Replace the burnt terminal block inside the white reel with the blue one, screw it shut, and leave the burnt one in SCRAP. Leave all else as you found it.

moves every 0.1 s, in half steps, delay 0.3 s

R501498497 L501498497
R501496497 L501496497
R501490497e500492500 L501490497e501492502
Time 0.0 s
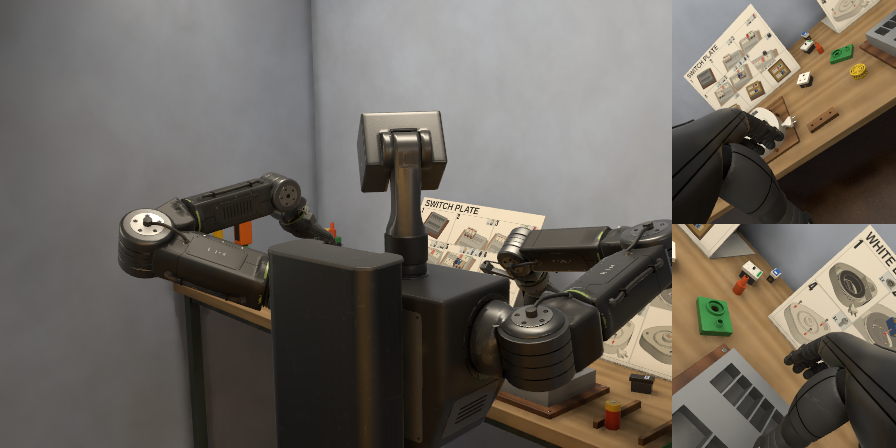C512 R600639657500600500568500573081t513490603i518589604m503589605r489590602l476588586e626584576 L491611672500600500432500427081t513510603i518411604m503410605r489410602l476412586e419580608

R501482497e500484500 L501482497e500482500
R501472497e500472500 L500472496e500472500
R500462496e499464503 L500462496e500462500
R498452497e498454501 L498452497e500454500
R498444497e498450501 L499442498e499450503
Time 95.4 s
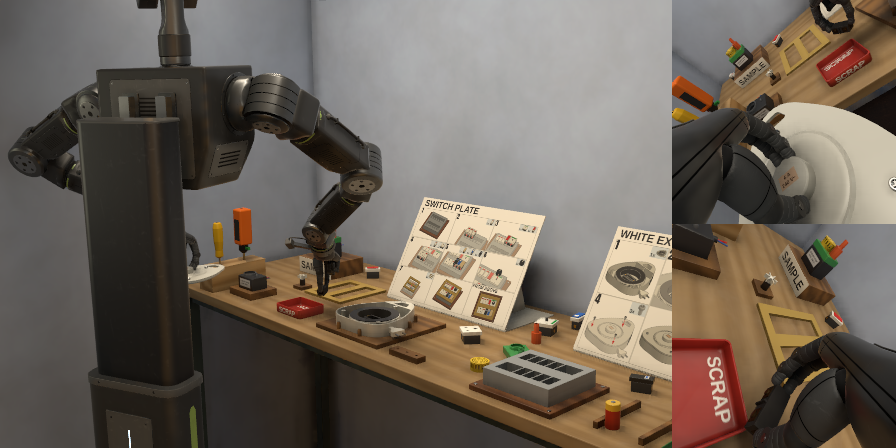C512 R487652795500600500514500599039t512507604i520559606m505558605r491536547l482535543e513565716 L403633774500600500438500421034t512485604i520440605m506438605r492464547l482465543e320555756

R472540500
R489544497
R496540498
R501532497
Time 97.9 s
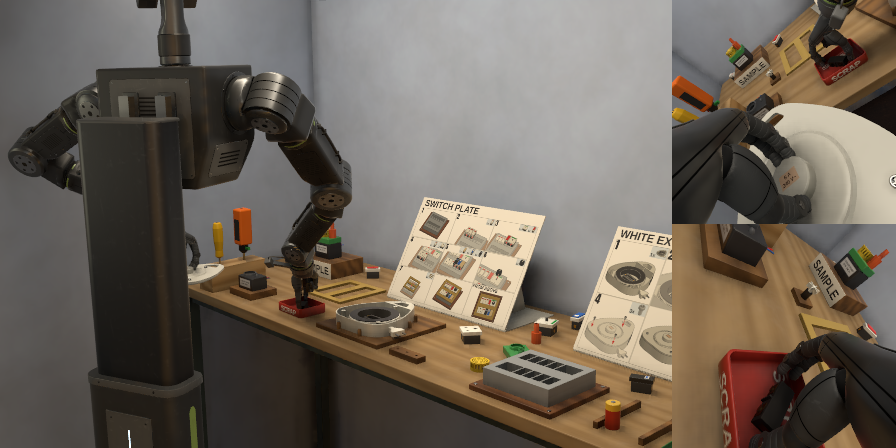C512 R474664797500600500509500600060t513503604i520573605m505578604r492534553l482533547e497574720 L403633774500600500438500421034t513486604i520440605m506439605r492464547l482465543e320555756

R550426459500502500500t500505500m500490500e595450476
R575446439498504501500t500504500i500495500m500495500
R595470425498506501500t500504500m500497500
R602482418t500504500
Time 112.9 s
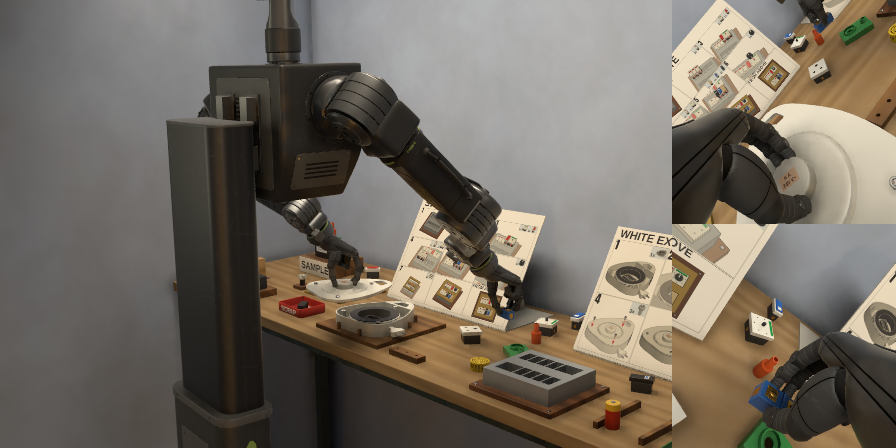C512 R589647719507600500592493538014t512526604i520551605m505552605r491536547l481535542e560576635 L498633733500600500409500458034t512486604i520440606m506439605r492464547l482465543e422555754

B466548546
B470542540
B475534533
B482525525
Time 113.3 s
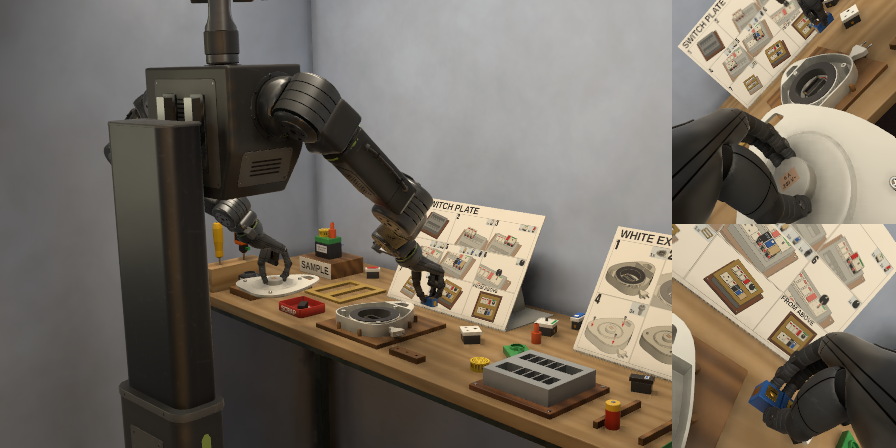C512 R553647742507600501586493550014t512526604i520551605m505552605r491536547l481535542e533576657 L462633743500600500416500446034t512486604i520441606m506439605r492464547l482465543e378555754

B489516515
Rt502509498m500495498 Lt500479495i499512497
hold
hold
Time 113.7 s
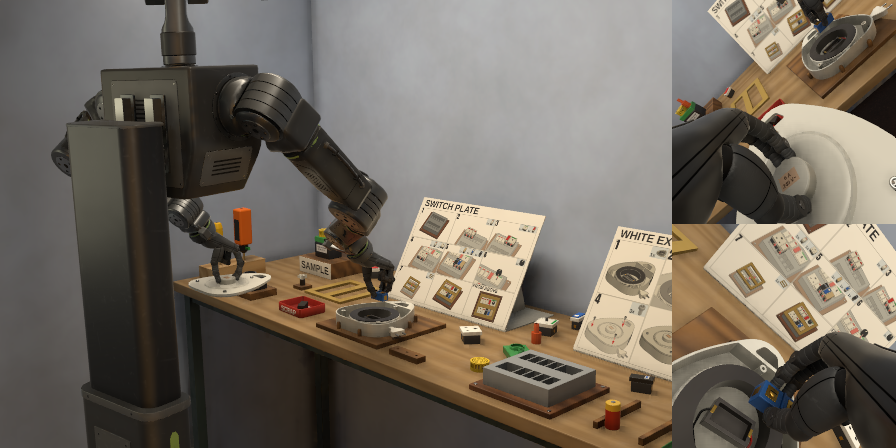C512 R522646756507600502580493559014t512526604i520551605m505552605r491536547l481535542e513576670 L431633748501600500422500438034t512486604i520441606m506439605r492464547l482465543e350555750

hold
hold
hold
Lt503479495m499510497
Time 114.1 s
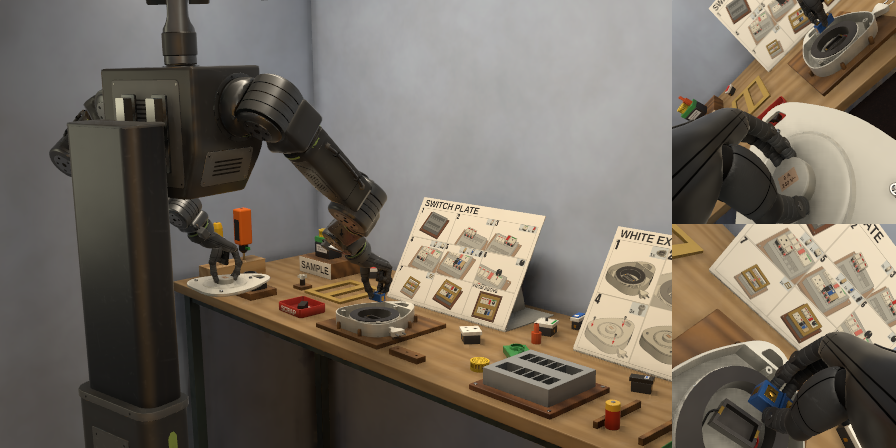C512 R523647756506600502580494559014t513525604i520551605m505552605r491536547l481535542e510576671 L432633748500600500422500437034t511486604i520441606m506438605r492464547l482465543e347555749

hold
hold
R500512496
R494522494501498502500
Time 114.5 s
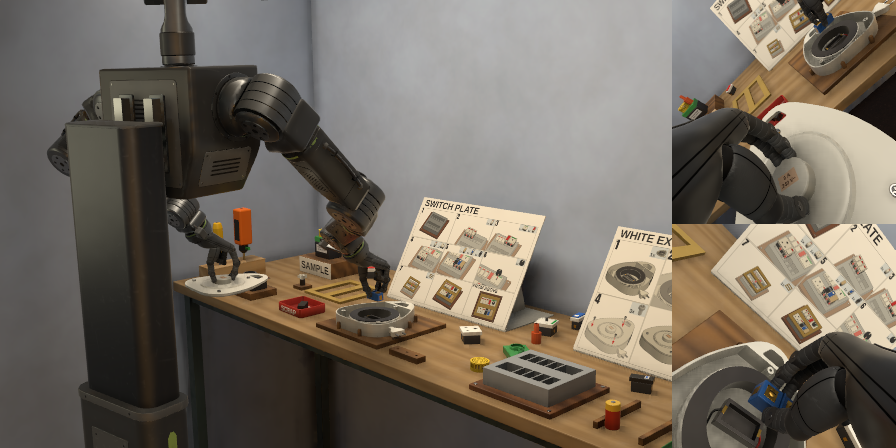C512 R521647756507600502580493560014t513525604i520551605m505552605r491536547l481535542e510576671 L430633748500600500422500437033t511486604i520441606m505438605r492464547l482465543e346555749

R493530492t500510497i499495499m500497498
R494530494
R499522494 Lt504479495
hold
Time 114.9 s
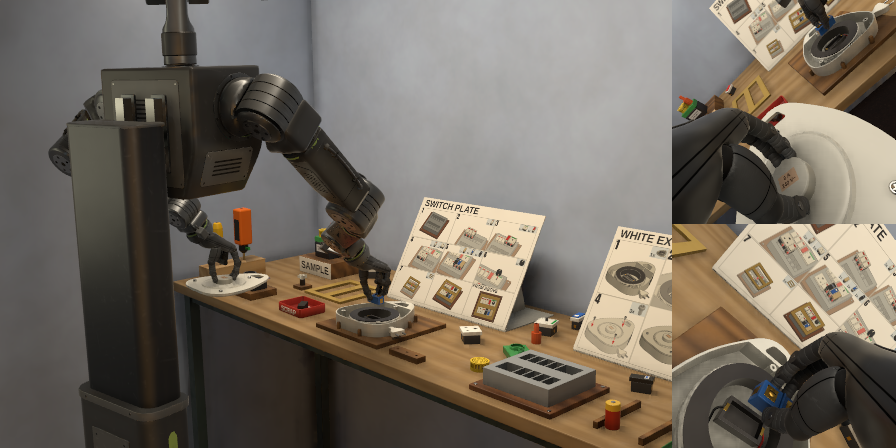C512 R521649756506600502580494560014t513525604i520551605m505552605r491536547l481535542e509577671 L431633748500600500422500437033t511486604i520441606m505438605r492464547l482465543e346555749

hold
R501498497
hold
hold
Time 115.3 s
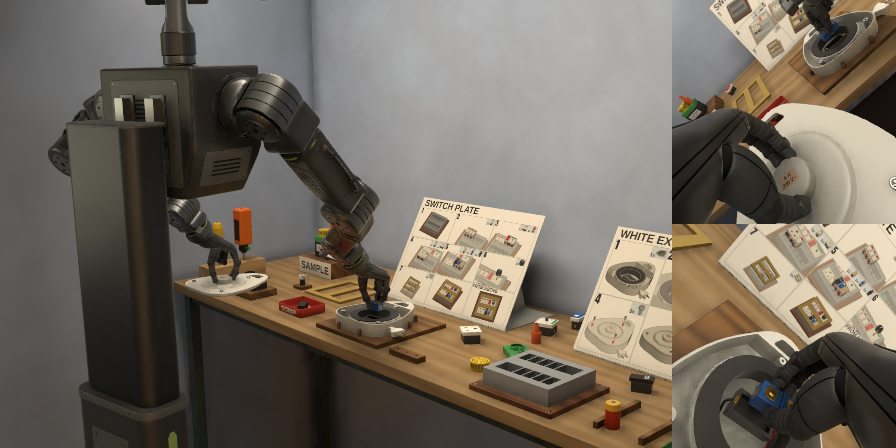C512 R521653756506600502580494560014t512525604i520552606m505553604r491536547l481535542e507578672 L431633748500600500422500437034t512486604i520441606m505439605r492464547l482465543e346555749

R499510498
R497524499
R497528499500502500500
R496524498
R498518497
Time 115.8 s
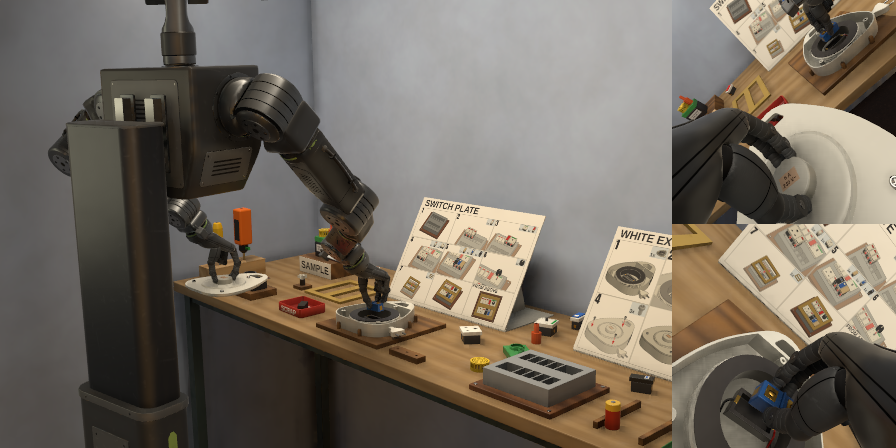C512 R521654756506600502580494560014t512526604i520552606m505553604r491536547l481535542e507578672 L431633748500600500422500437033t513486604i520441606m505439605r492464547l482465543e346555749

R500516496
R500514496
R500514496
hold
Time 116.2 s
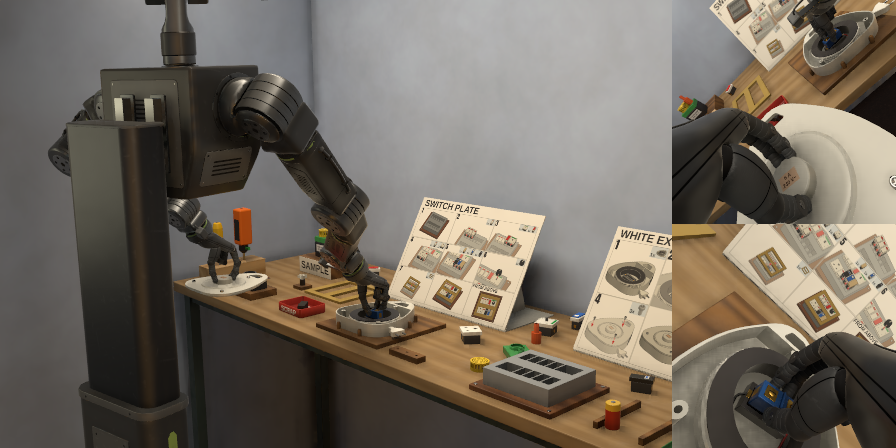C512 R520658756506600502580494560014t512526604i520552606m505553604r491536547l481535542e502579674 L431633748500600500422500437033t513486604i520441606m505439605r492464547l482465543e346555749

R499504498
hold
R501502497 Lt501479495
hold
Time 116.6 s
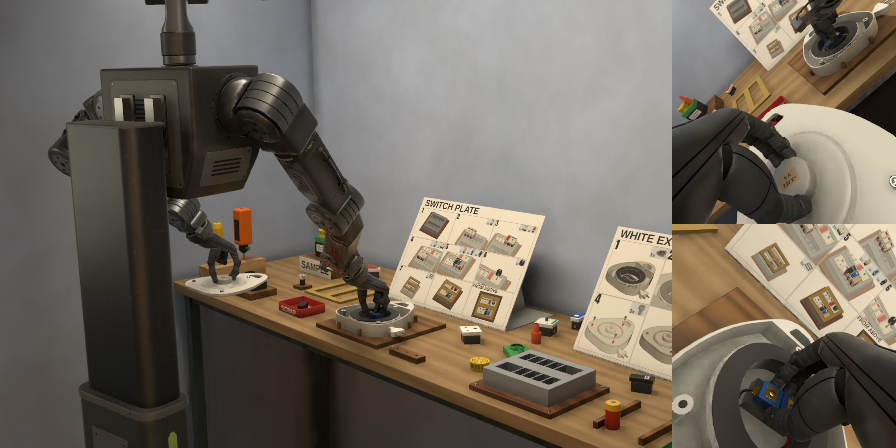C512 R520660756506600502580494559014t512526604i520552606m505553604r491536547l481535542e500579676 L431633748500600500422500437033t513486604i520441606m505439605r492464547l482465543e346555749

Rt503509498i499494498
Rt501505499i500497499m500498499
Rt500501500i500501500m500500501
Rt500499500m500501500
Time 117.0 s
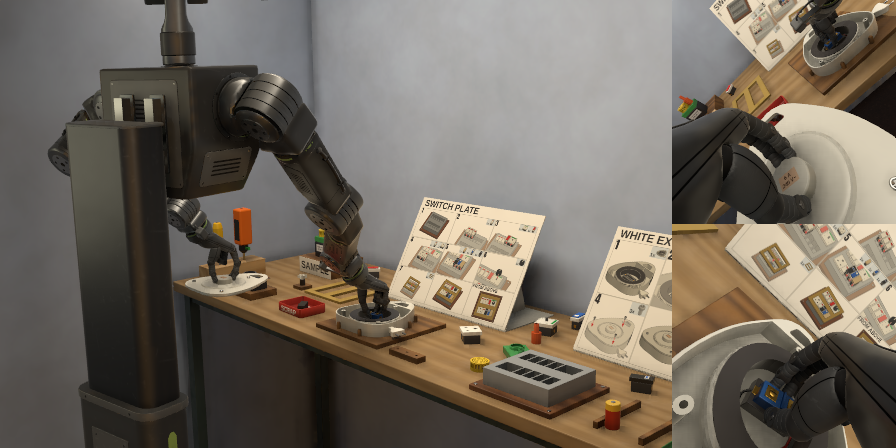C512 R520660756506600502580494559014t512526604i520552606m505553604r491536547l481535542e499578676 L431633748500600500422500437033t512486604i520441606m505439605r492464547l482465543e346555749

Rt500498500i500502500m500502500
Rt500497500i500502500m500502499
Rt500496500i500503500m500503500
Rt501494500i500503500
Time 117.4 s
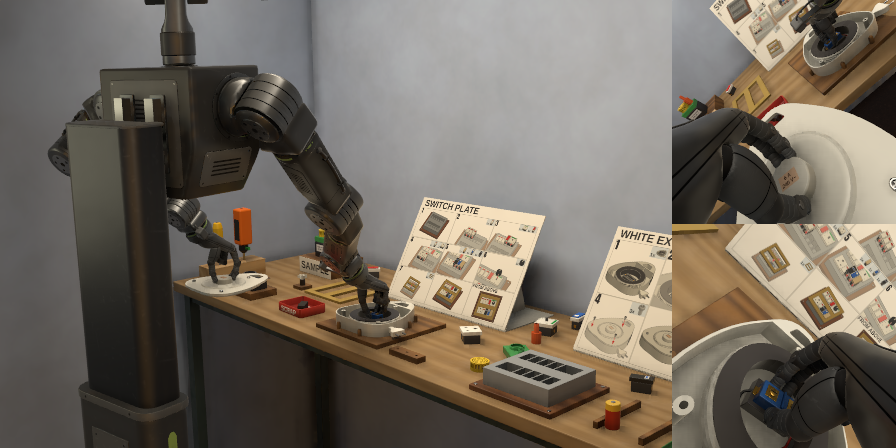C512 R520661756506600502580494560016t511525604i520553606m505554605r491536547l481535542e499578676 L431633748500600500422500437033t512486604i520441606m505439605r492464547l482465543e346555749

Rm500501500
Rt501495501
hold
R500492496i500504500m500503501r500500502l500499501
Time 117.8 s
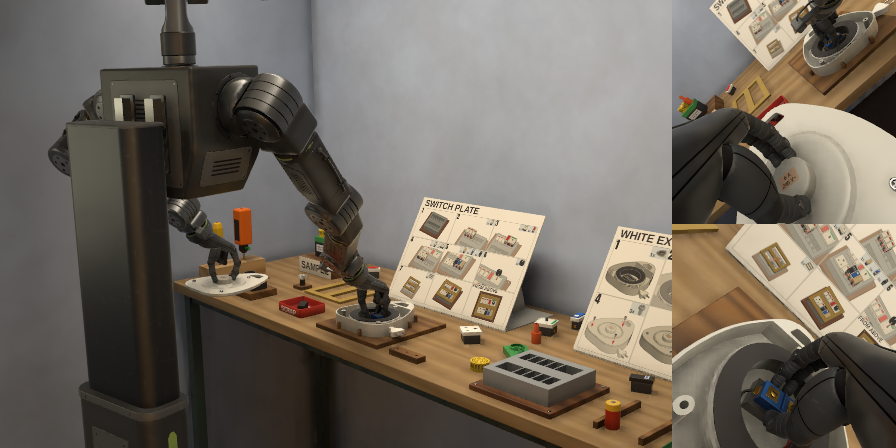C512 R520661756506600502580494560022t512522604i520556606m505557605r491536547l481535542e499579676 L431633748500600500422500437033t512486604i520441606m505439605r492464547l482465543e346555749

R501482497r500500503l501498504
R501468497r501497504l500499503
R501454497r500498505l501499505
R500450496m500501500r500500503
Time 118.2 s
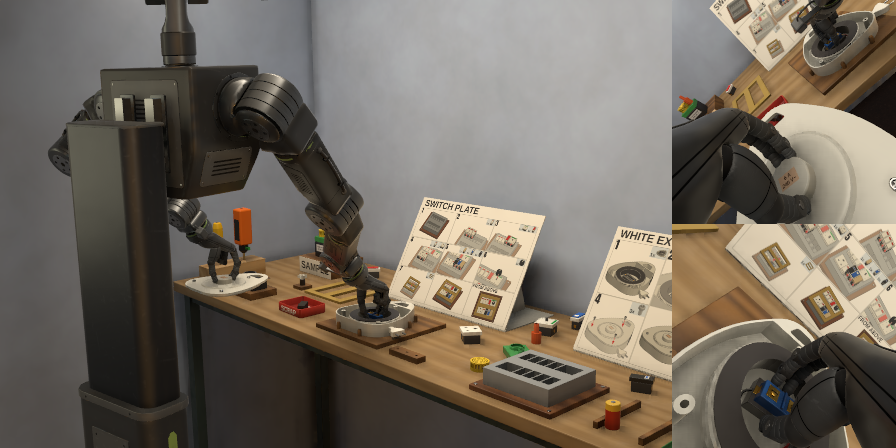C512 R520661756506600502580494559028t512518604i520559606m505558605r491536548l481535543e499579676 L431633748500600500422500437033t512486604i520441606m505439605r492464547l482465543e346555749

R500452496r500500503l501499503
R500464496
Rl500500502
Rr500500501
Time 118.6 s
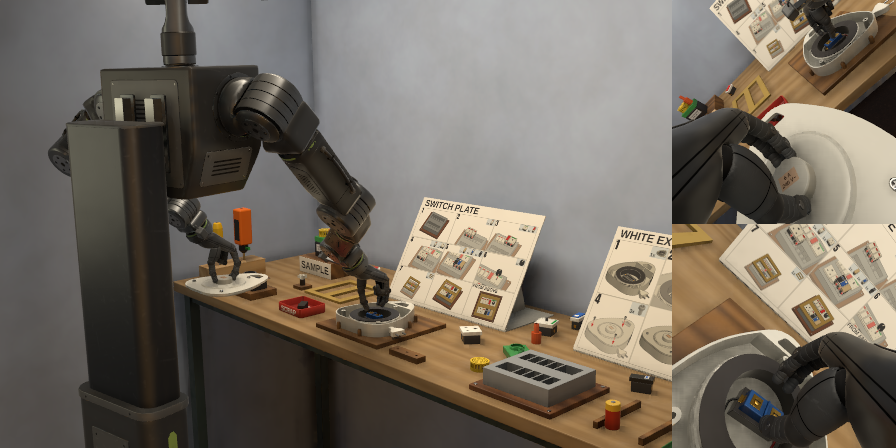C512 R520653756506600502580494559030t512518604i520561606m505560605r491534553l482533548e505578673 L431633748500600500422500437033t512486604i520441606m505439605r492464547l482465543e346555749

Rr500500501
hold
hold
R501478497500498500500e516490500 L529502499
R500456496500496500500t500498500i500502500m500502500e533484492 L562506502
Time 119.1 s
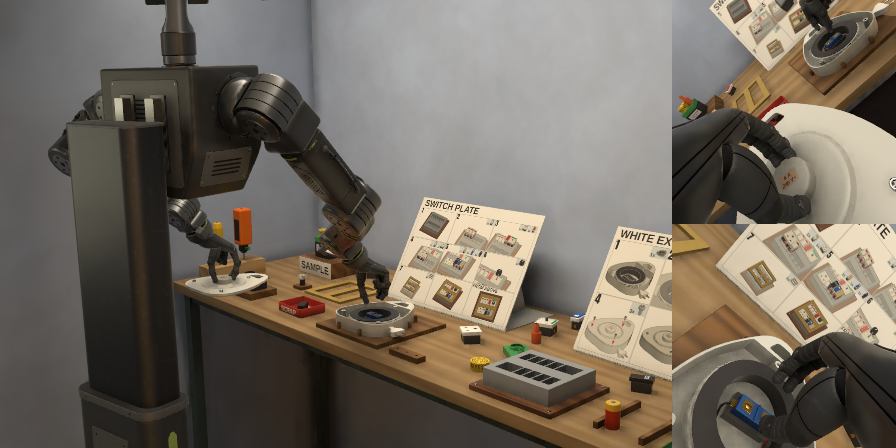C512 R520650756506600502580494560030t512518604i520561606m505560605r492534555l482533550e508578671 L431633748500600500422500437033t512486604i520441606m505439605r492464547l482465543e346555749

R502430492500486500500t500492500i500508500m500508500 L599510506
R506416483498474501500t500487500i500513500m500513500 L621512507
R507406477498464501500t500484500i500515500m500516500 L632514507
R506404471497458502500i500511499 L636514505
R506402471497456502500 L636512505
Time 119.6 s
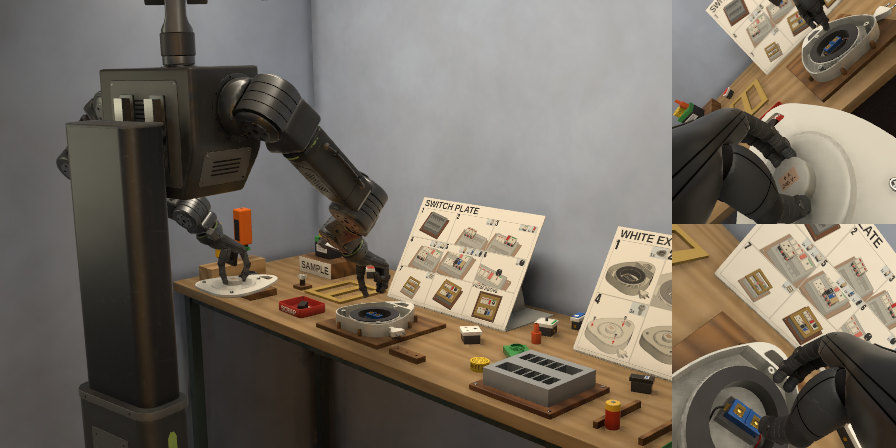C512 R520644756506600502578494562034t512516604i520563606m505563605r492534555l482533550e513576669 L439634749500600500422500437033t512486604i520441606m505439605r492464547l482465543e353561750

R504402472498454504500e569446456 L636512505e628546500
R504400472498454504500 L635512508502498499500e631534496
R504402472498454504500 L636514509
R506402471497454502500 L636514509
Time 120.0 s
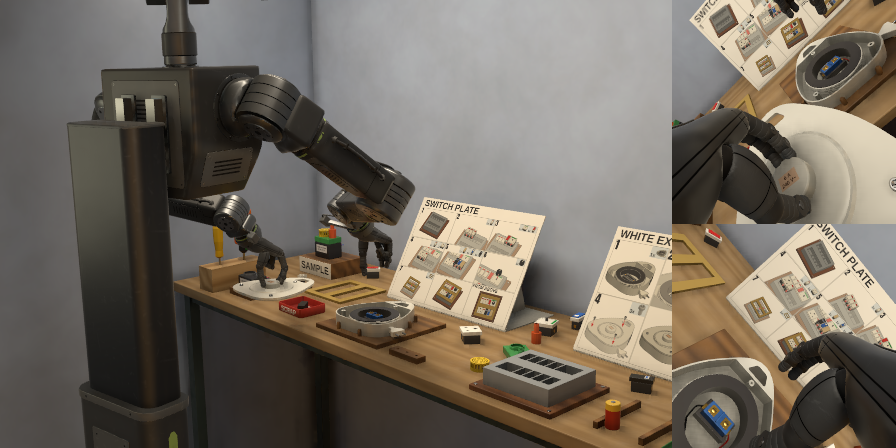C512 R521628752505600502563495578065t512501605i520578605m505578605r492534555l482533550e525571660 L462637751500600499422499437033t512486604i520441606m505439605r492464547l482465543e372574751

R505402474497454502500 L638514508
R505402474497454502500 L635514508
R505400474498454504500 L635512508
R505400474498454504500 L631512508
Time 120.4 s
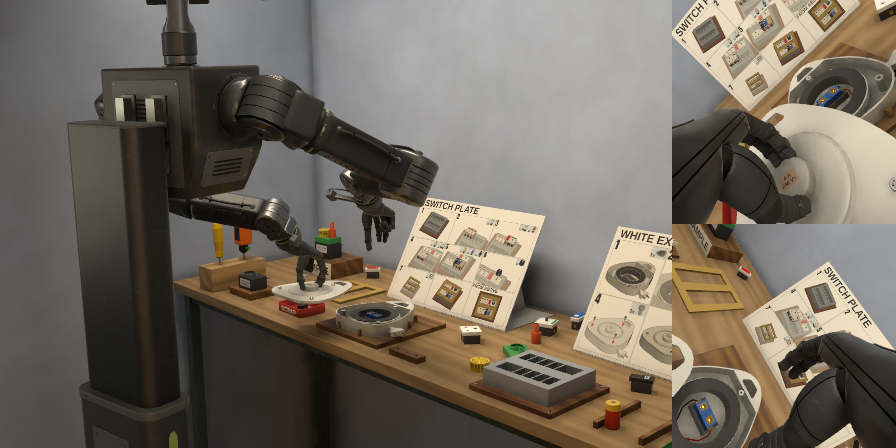C512 R522612748503600502540496592066t512500604i520579605m505579605r492534555l482533550e536561653 L486640752499600500422499437033t512486604i520441606m505439605r492464547l482465543e394579750

R504400472498454504500 L621514507
R503402475497454502500 L587522506
R503406475497456502500e519444484 L553528503
R501416478497460502500 L523522503
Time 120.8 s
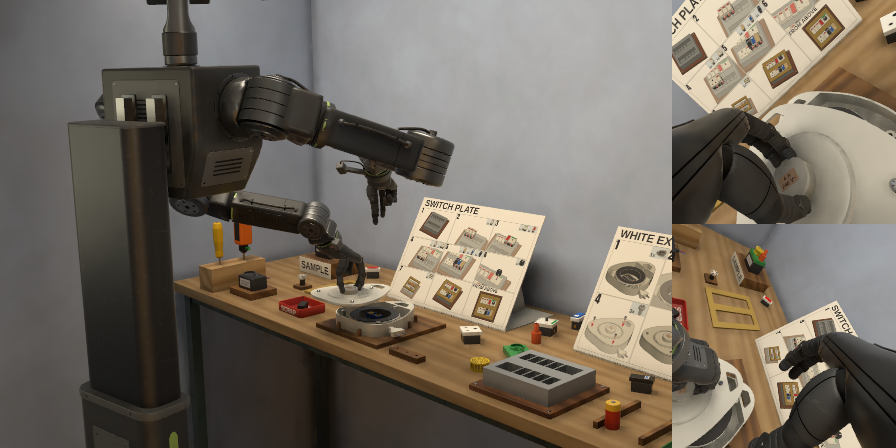C512 R524595743502600502514498599066t512500604i520579605m505579605r492534555l482533550e542551647 L510643754499600499422499437033t512486604i520441606m505439605r492464547l482465543e418579743

R499428482499468503500
R497454490499480503500 L497502502
hold
R497492499
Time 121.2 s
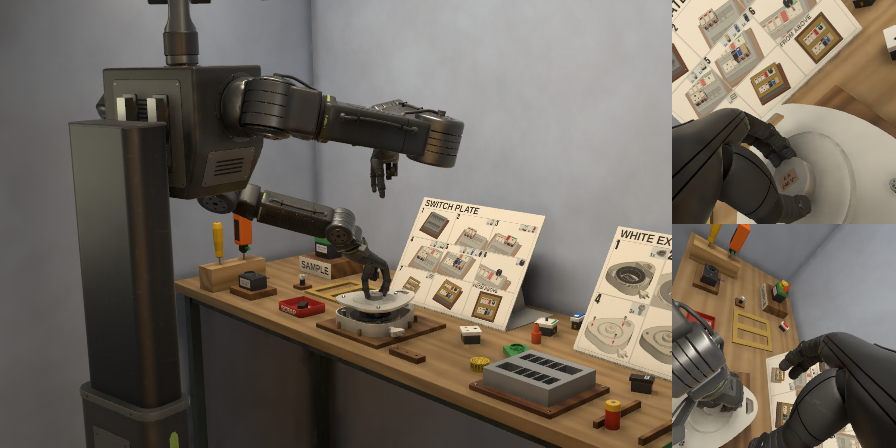C512 R525580739501600500488500599066t512500604i520579605m505579605r492534555l482533550e546541643 L522647755499600500422499437033t512486604i520441606m505439605r492464547l482465543e433576735

L497498499502500499500
hold
hold
L495498499
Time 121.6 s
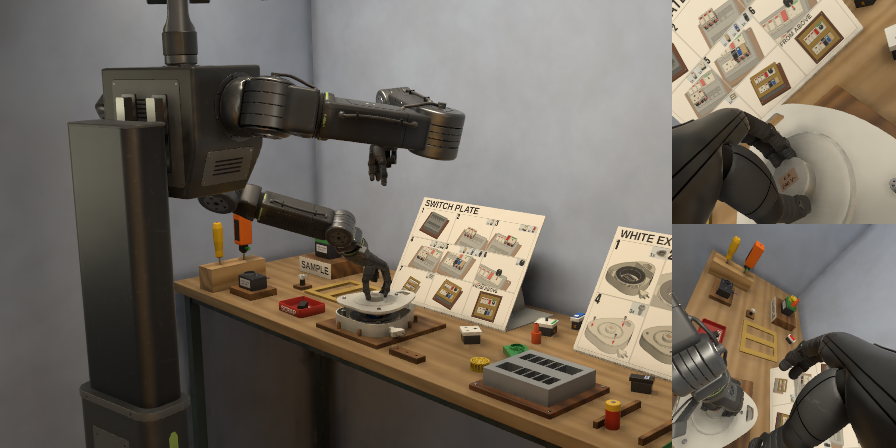C512 R525574738500600500480500598066t512500604i520579605m505579605r492534555l482533550e547539643 L522648755500600500422500437033t512486604i520441606m505439605r492464547l482465543e433576734

hold
Lm501509498
hold
hold
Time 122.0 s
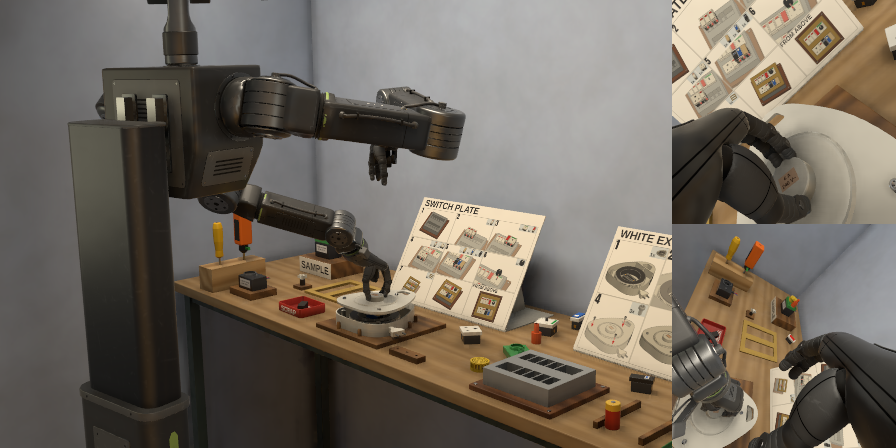C512 R525574738499600500480500598066t512500604i520579605m505579605r492534555l482533550e547539643 L522648755500600501422501437033t512486604i520441606m505439605r492464547l482465543e433577734

R496500500 L497496502
L495496503
hold
R496498500 L496498500
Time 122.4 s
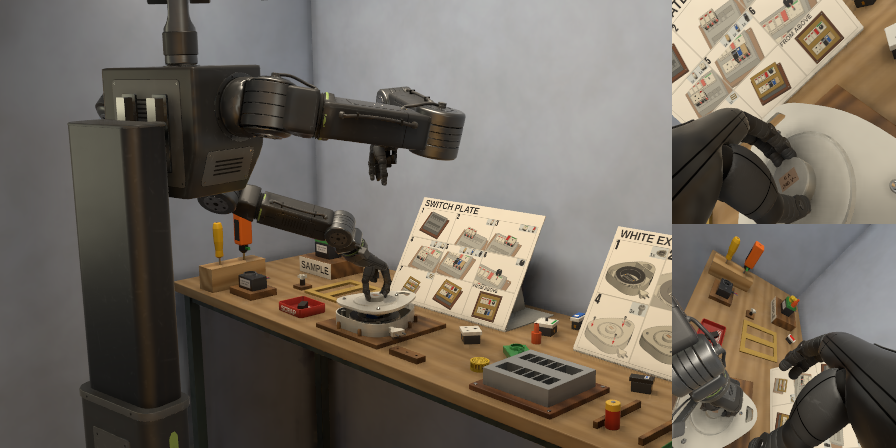C512 R525574738499600500480500598066t512500604i520579605m505579605r492534555l482533550e547539643 L522648755500600501422501437033t512486604i520441606m506438605r492464547l482465543e433577734

hold
hold
hold
L496508498503496501500
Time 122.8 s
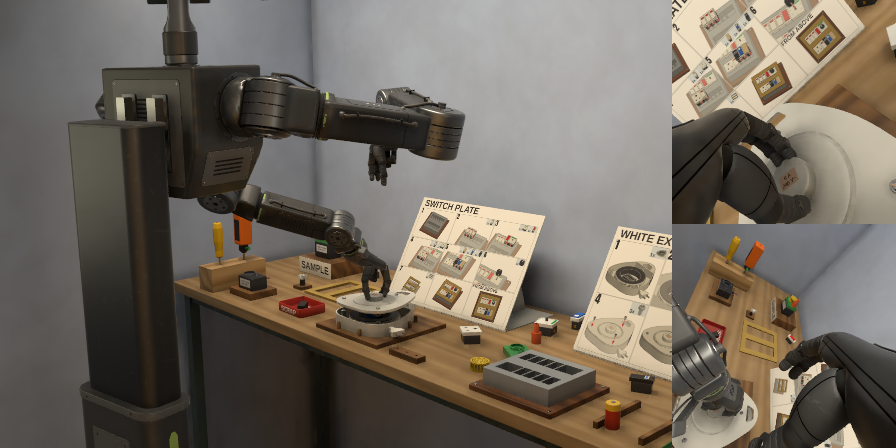C512 R525574738499600500480500598066t512500604i520579605m505579605r492534555l482533550e546539643 L522648755500600501422501437033t512485604i520441606m506438605r492464547l482465543e433577735

L495516496
L494520494504496502500t503479495e516498488
R496498498 L495518496503496501500e516494492
L495514499e517494494
L496514500e515492491
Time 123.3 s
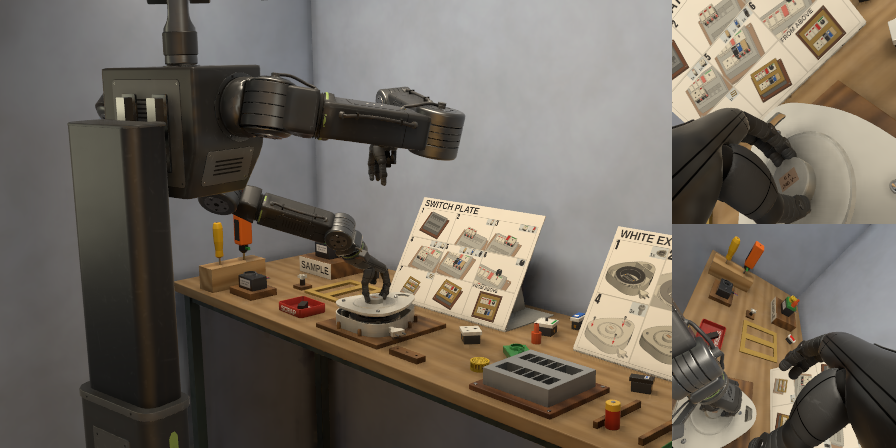C512 R525574738499600500480500598066t512500604i520579605m505579605r492534555l482533550e546539643 L522650755500600502424501436033t512485604i521441606m506438605r492464547l482465543e433577733

L496514498e515492491
L496512498e515494491
L497506499
hold
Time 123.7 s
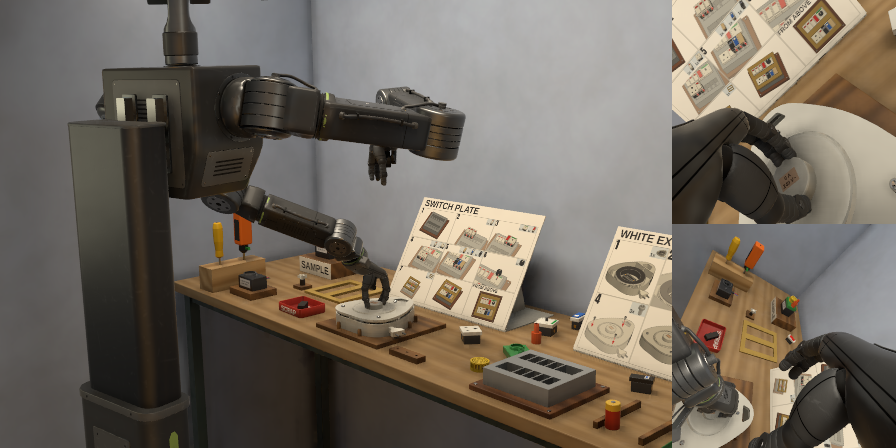C512 R525574738499600500480500598066t512500604i520579605m505579605r492534555l482533550e546539643 L522653755499600503425501434033t512486604i521441606m506438605r492464547l482465543e435576732

hold
hold
Lt503484497i498509498m499507498
Lt501494499i499503499m500503499
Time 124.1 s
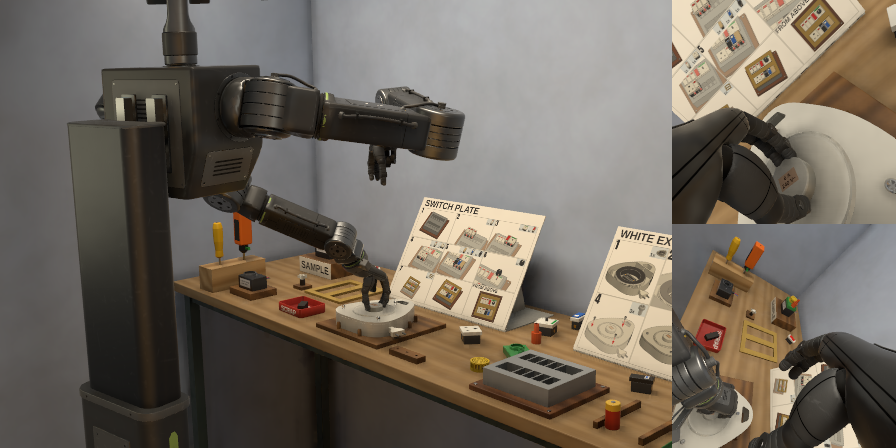C512 R524574738500600500480500598066t512500604i520579605m505579605r492534555l482533550e546539643 L522654755499600503424501435033t512485604i521441606m506438605r492464547l482465543e437576731

Lt500501500i500499500m500499500
Lt500501500i500498500m501498500
Lt500501500i500498500m500498500
Lt500502500i500498500m500497500
Lt500505500i500493500m500495500r500501501l500500501
Lt501510500i500487500m500490500l501502502
Lt501507500i500489500r500502505l500501504
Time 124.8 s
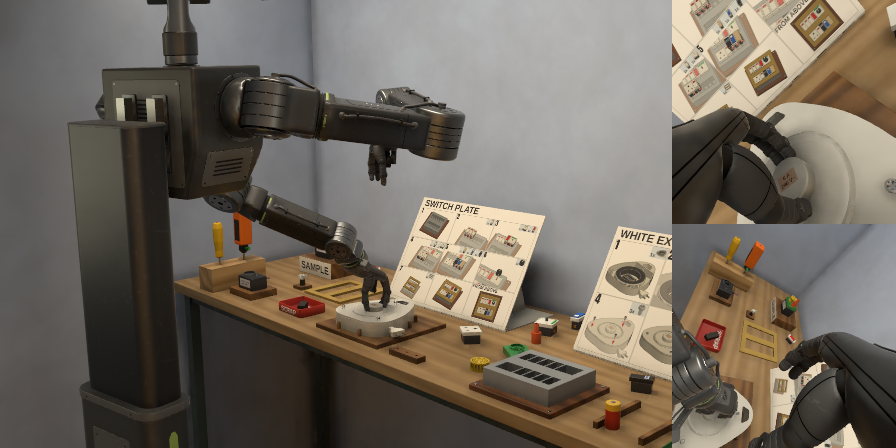C512 R525574738499600500480500598066t512500604i520579605m505579605r492534555l482533550e546539643 L522654755499600503424501435038t512488604i520439606m506436605r492464547l482465543e437576731

Lt501503500r500501503l500501503
L496496498t500501500i499497500r500501506
L496484498t500502500i499497500m499497500l500500503
L495470499
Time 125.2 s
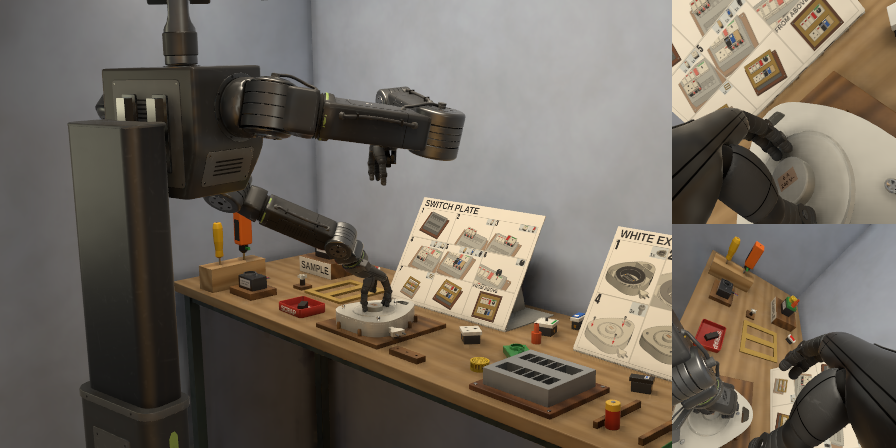C512 R525574738499600500480500598066t512500604i520579605m505579605r492534555l482533550e546539643 L522654755499600503424501434055t512496604i520428606m506428605r492465549l482467544e437576731

L496456500r500500502
L496454500m500499500l500500501
L496466500
Ll501500501
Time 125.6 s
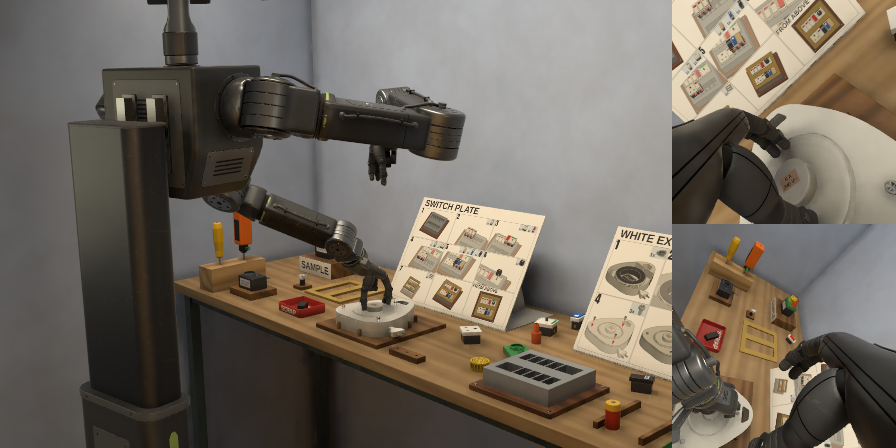C512 R525574738499600500480500598066t512500604i520579605m505579605r492534555l482533550e546539643 L522652755499600503425501434061t512497604i520424606m505424605r492466554l482467548e436576733

hold
hold
R486498520 L493478500498498497500t500503500i500497500m500497500
R475498543 L486460499497496490500t500506500i500494500m500494500
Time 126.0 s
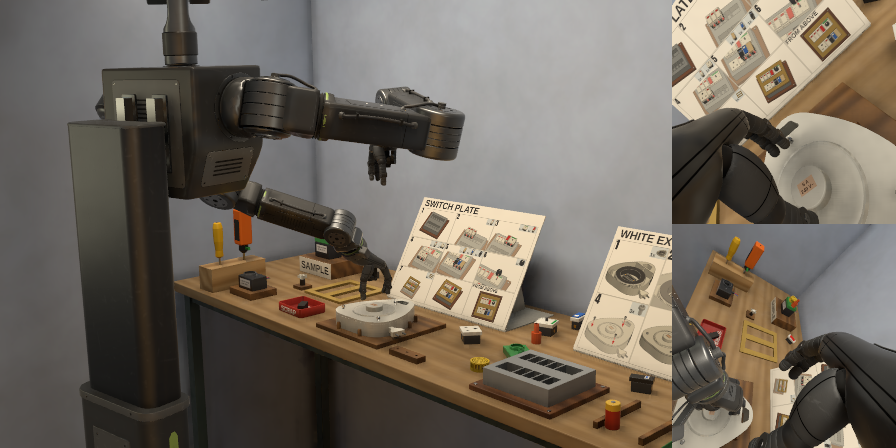C512 R524574738499600500480500598066t512500604i520579605m505579605r492534555l482533550e546539643 L521647755499600503425501434062t512498604i520424606m505424605r492466555l482467549e433575737

R460498570 L472448503493490481500e442502544
R451498590 L456448505490484471500e421510547
R445498603 L448448506487480466500
R441498608 L444446503486478462500
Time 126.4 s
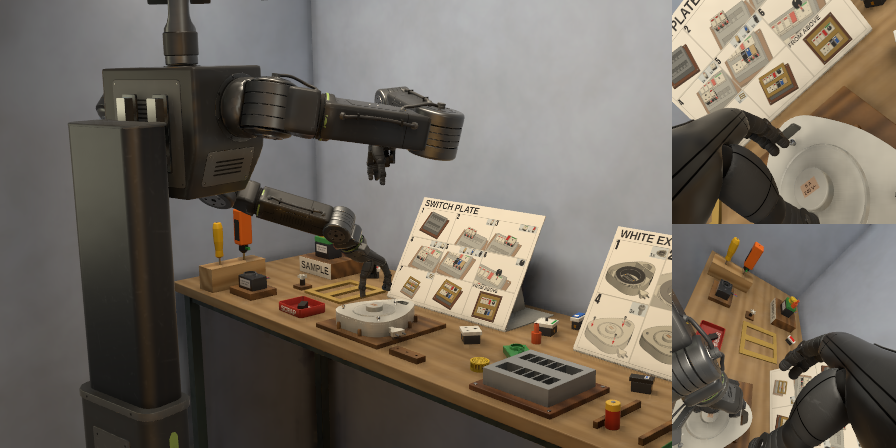C512 R524574739499600500480500598066t512500604i520579605m505579605r492534555l482533550e546539646 L521645755500600502425502434065t512499604i520422606m505422605r492466555l482467550e431575739

R442496605 L444444503485478460500
R445498598e436486599 L443446502485478460500
R453498582 L443448502485478460500
R464496564 L444448503485478460500
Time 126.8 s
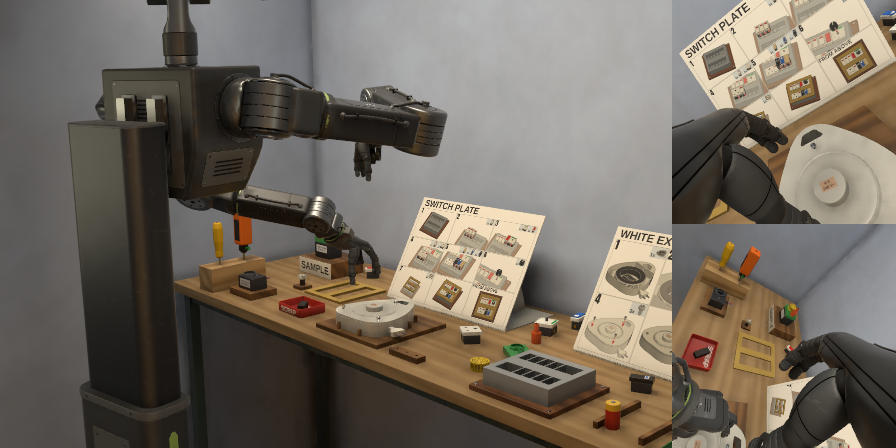C512 R516574755499600499480501598066t512500604i520579605m505579605r492534555l482533550e539539663 L515636756517599497432510427074t512504604i520418606m505418605r492466555l482467550e416577746

R479498538 L445448502485478460500
R490498518 L445448502485478460500
L447450501484478458500
R501498497502500499500 L447450501484476458500e425514475
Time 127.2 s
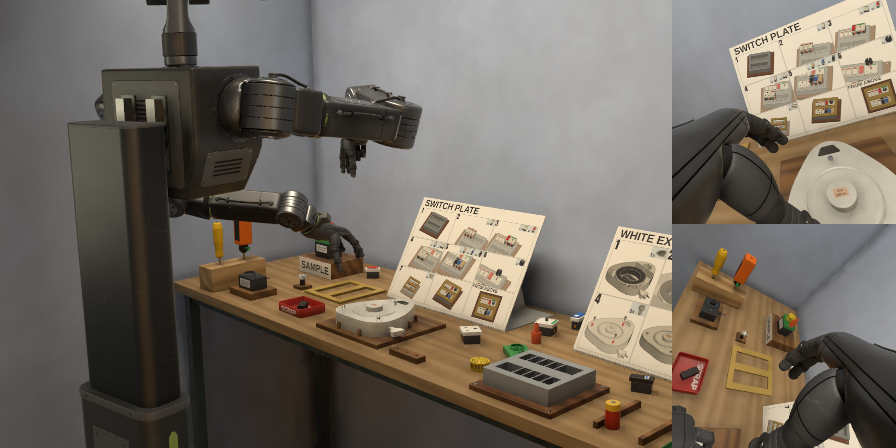C512 R508574772499600499480501598066t512500604i520579605m505579605r492534555l482533550e529537678 L506626756540592493446517418074t512504604i520418606m505418605r492466555l482467550e399581748

R500498496 L446450500485476460500e430512472
L446450500485476460500
L446450500487478459500
L449450500487478459500
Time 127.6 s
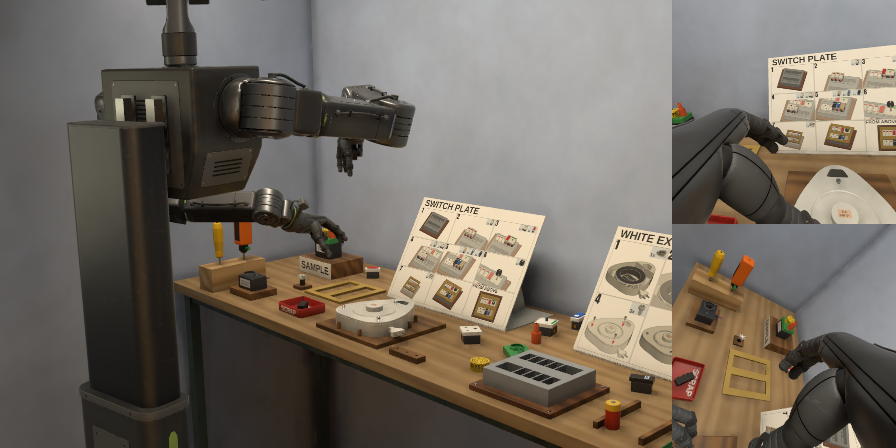C512 R506574776500600500480500598066t512500604i520579605m505579605r492534555l482533550e527537680 L498617757561579492462520410074t512504604i520418606m505418605r492466555l482467550e385584745

L449450500487478459500
L449452500485476460500
L448452499485476460500e453514449
L451452499485476460500
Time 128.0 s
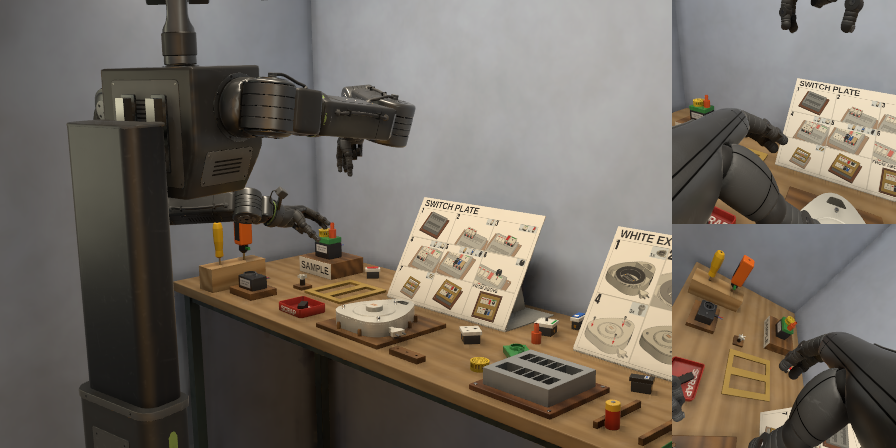C512 R506574776500600500479500598066t512500604i520579605m505579605r492534555l482533550e527537680 L489608758579562495479519404074t512504604i520418606m505418605r492466555l482467550e373586738

L455456499487480463500
L462462499490482468500
L476476498494488478500
hold
